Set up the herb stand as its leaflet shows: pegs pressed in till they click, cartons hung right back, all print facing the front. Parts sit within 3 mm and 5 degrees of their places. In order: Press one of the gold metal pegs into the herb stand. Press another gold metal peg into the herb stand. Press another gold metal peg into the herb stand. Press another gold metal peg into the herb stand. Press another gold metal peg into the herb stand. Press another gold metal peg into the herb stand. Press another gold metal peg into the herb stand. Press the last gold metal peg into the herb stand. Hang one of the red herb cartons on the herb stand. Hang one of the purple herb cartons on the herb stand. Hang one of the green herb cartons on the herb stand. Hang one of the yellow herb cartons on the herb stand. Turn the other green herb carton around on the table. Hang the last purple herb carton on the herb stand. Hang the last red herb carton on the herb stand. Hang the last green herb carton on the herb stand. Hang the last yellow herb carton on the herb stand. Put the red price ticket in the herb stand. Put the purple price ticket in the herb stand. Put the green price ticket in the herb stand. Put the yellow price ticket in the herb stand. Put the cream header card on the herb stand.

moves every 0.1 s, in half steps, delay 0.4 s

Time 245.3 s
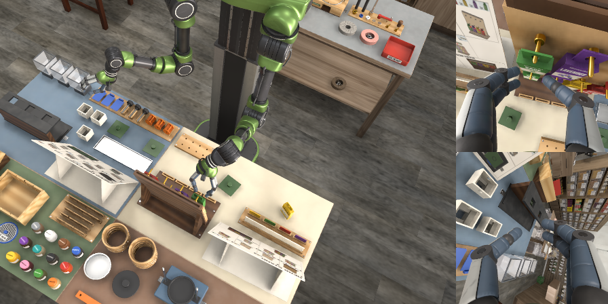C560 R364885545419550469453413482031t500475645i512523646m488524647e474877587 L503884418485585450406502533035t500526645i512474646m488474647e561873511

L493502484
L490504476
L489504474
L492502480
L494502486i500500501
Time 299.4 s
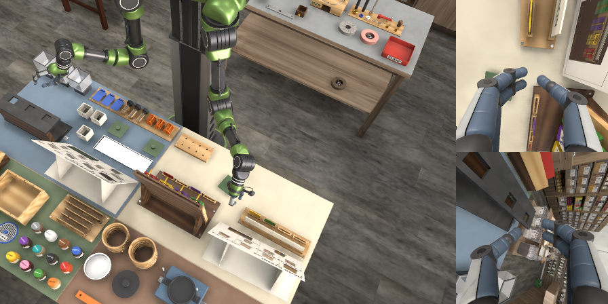C560 R307885553419550468453413482031t500475645i512523646m488524647e418877596 L546922424509599492452498412015t500517645i512484647m488484647e520875526

L630512441486502494500
L605530453489502494500
L570550471490500496500
L533552488
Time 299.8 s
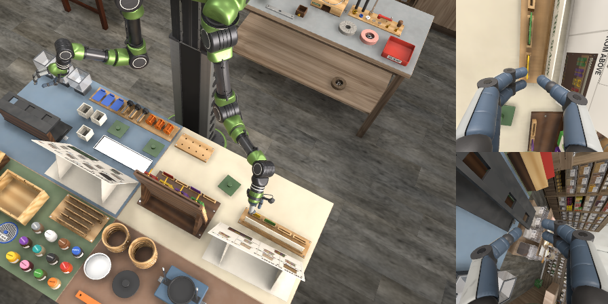C560 R307885553419550468453413482031t500475645i512523646m488524647e418877596 L568921413512598485451493413015t500517645i512484647m488484647e529872515

L510540499
hold
hold
L499500501
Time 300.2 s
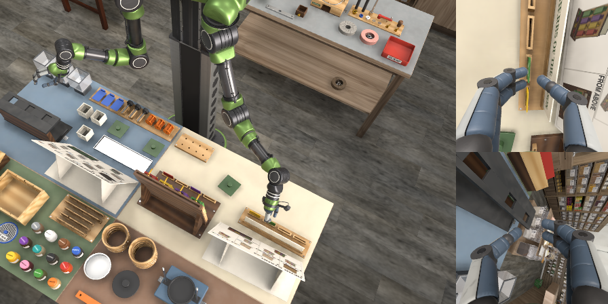C560 R308885553419550468453413482031t500475645i512523646m488524647e418877596 L584926406514597480450489414015t500517645i512484647m488484647e538866505

hold
hold
hold
hold
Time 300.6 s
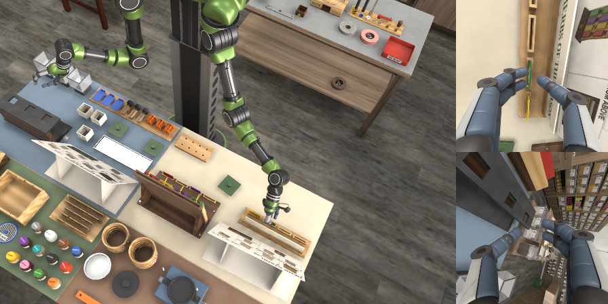C560 R307885553419550468453413482031t500475645i512523646m488524647e418877596 L585930406515597479450489414015t500517645i512484647m488484647e539865505

hold
hold
L499496504
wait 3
L497516503497502500500
L496534504
L497546506
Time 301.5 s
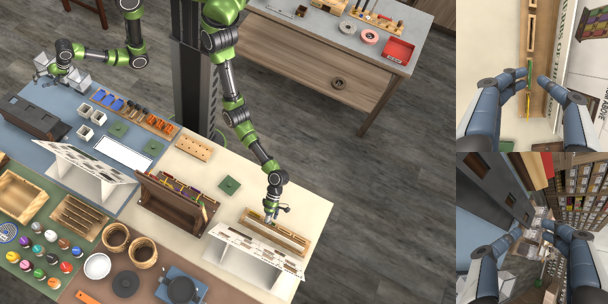C560 R307885553419550468453413482031t500475645i512523646m488524647e418877596 L585930406515597479450489414015t500517645i512484647m488484647e539865505

L499542504
L500528503
hold
hold
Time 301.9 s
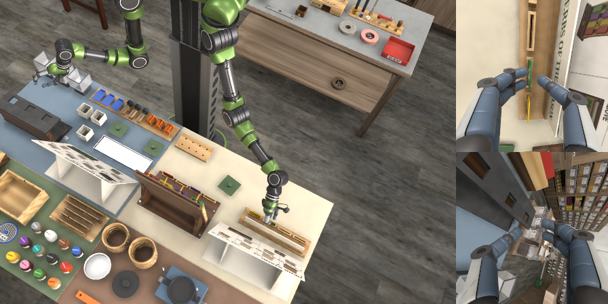C560 R307885553419550468453413482031t500475645i512523646m488524647e418877596 L584933406515596478450488414015t500517645i512484647m488484647e539865505

Lt500497500i500504500m500504500
Lt500496500i500505500m500505500
Li500505500m500505500
Lt500496501i500505500m500505500
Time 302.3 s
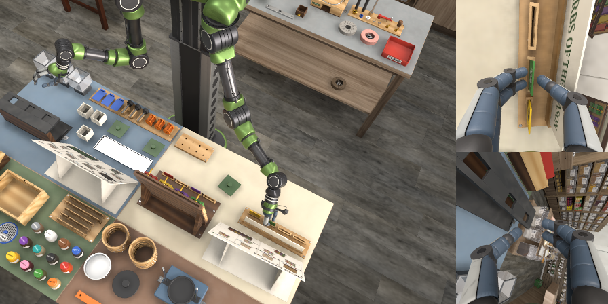C560 R307885553419550468453413482031t500475645i512523646m488524647e418877596 L584938406515596477450488415015t500517645i512484647m488484647e540865504

Lt500496501i500505500m500505500
Lt500495500i500505500m500505500
Lt500494500i500505500m500505500
Lt500495497i500503498m500503498
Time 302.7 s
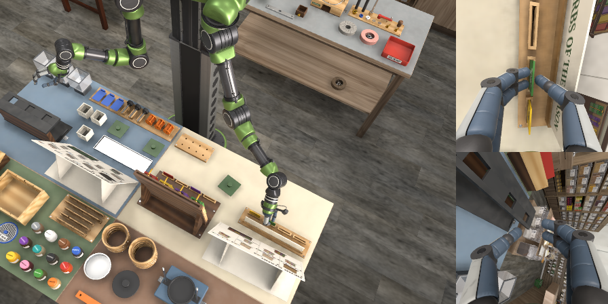C560 R307885553419550468453413482031t500475645i512523646m488524647e418877596 L584938406515596477450488415007t500513645i512489647m488489647e540865504

L500496503t500491495i500507496m500507496
L500478503t500487493i500510495m500510495
L497454503t500488494
L494430506
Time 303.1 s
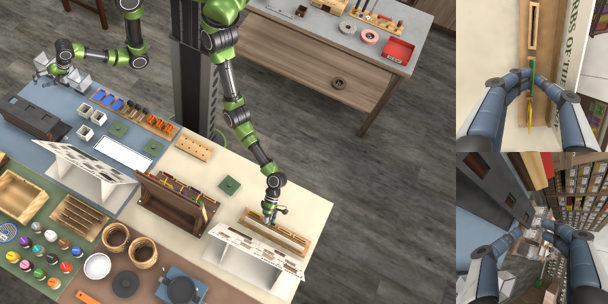C560 R307885553419550468453413482031t500475645i512523646m488524647e418877596 L584938406515596477450488415000t500510647i512493648m488492648e540865504

L484416510501500501500
L460410522504500501500
L432412536507498502500
L405430548508498500500
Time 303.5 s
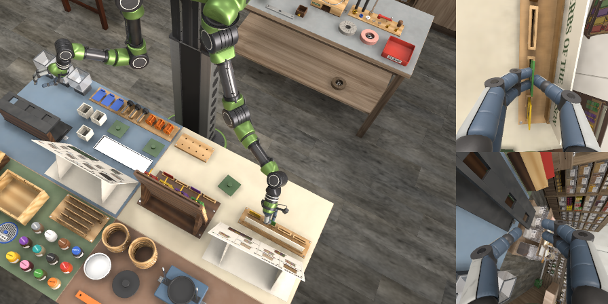C560 R307885553419550468453413482031t500475645i512523646m488524647e418877596 L584934406515596477449488415000t500508645i512493646m488493646e539865505

L383454558511496500500
L372482563511498500500
L369498566511498500500
L370510568511498500500
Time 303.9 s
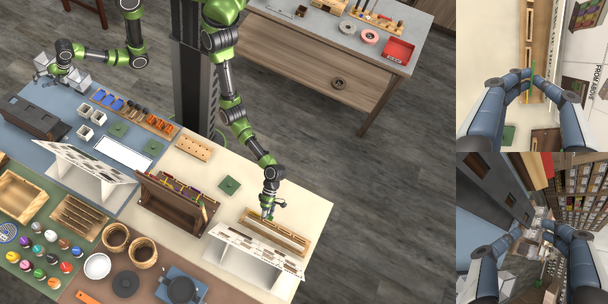C560 R307885553419550468453413482031t500475645i512523646m488524647e418877596 L578921409514597479450489414000t500508645i512493646m488493646e535868509

L370514568511498500500
L369512566511498503500
L368510565511500503500
L368508562511500503500
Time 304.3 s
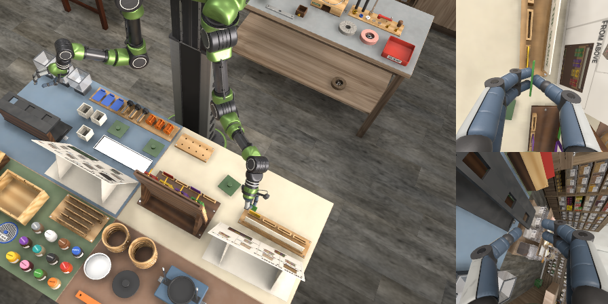C560 R307885553419550468453413482031t500475645i512523646m488524647e418877596 L560917417515598485451494413000t500508645i512493646m488493646e525873520

L369512558510500502500
L375524544510500502500t500490496i500511495m500510495
L388540528511498500500
L421554513
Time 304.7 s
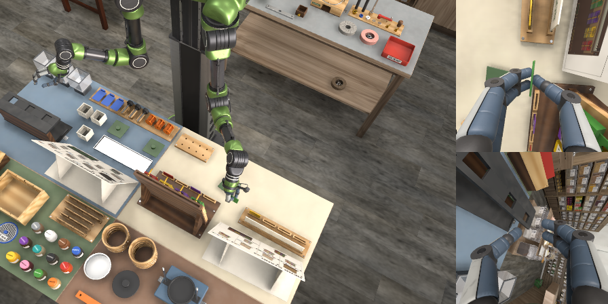C560 R307885553419550468453413482031t500475645i512523646m488524647e418877596 L537920428514599491452499412000t500508645i512493646m488493646e518876531

L453560504507498502500
L480546500504500501500
L494528500
hold
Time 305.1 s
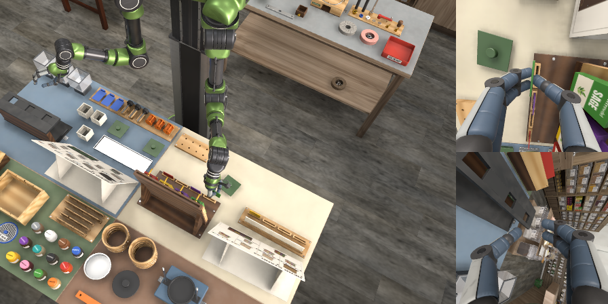C560 R307885553419550468453413482031t500475645i512523646m488524647e418877596 L519923435514599496452504412000t500508645i512493646m488493646e515877538

hold
L501500501
hold
hold
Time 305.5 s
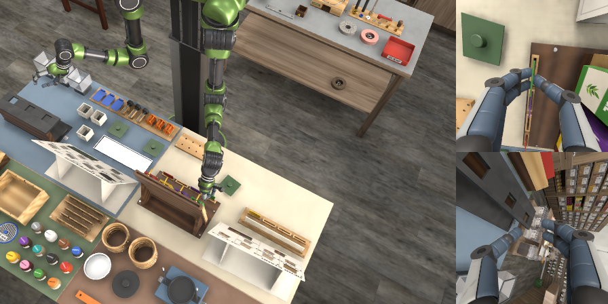C560 R307885553419550468453413482031t500475645i512523646m488524647e418877596 L513931435514599500452507412000t500508645i512493646m488493646e515877537

hold
hold
L503500500
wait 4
L501500501
